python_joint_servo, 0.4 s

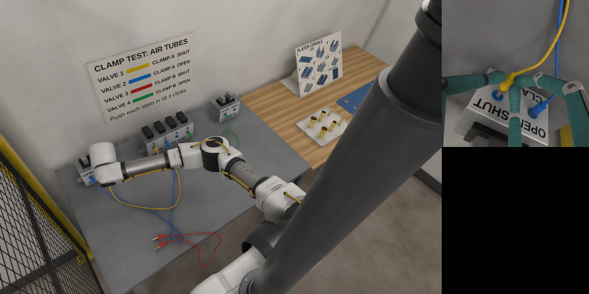R joints 73 5 -89 76 52 -79 -17, 703 106 917, 37 1 -93, -2 100 0, 6, tips 0 -20 198, 4 2 199, -4 1 200. Torso joints 430. Base. Camera -45 170 1955, 47 -42 -78, -59 -81 8
arm.servo_j([1.269, 0.086, -1.547, 1.324, 0.904, -1.371, -0.299])
arm.gripper.move(0.006)
arm.move_thumb(0.000, -0.020, 0.198)
arm.move_index(0.004, 0.002, 0.199)
arm.move_middle(-0.004, 0.001, 0.200)
torso.move(0.430)
base.move(0.000, 0.000, 0.000)

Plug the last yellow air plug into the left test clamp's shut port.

arm.servo_j([1.271, 0.074, -1.546, 1.289, 0.909, -1.358, -0.318])
arm.gripper.move(0.012)
arm.move_thumb(0.000, -0.010, 0.195)
arm.move_index(-0.011, -0.006, 0.192)
arm.move_middle(0.013, -0.007, 0.192)
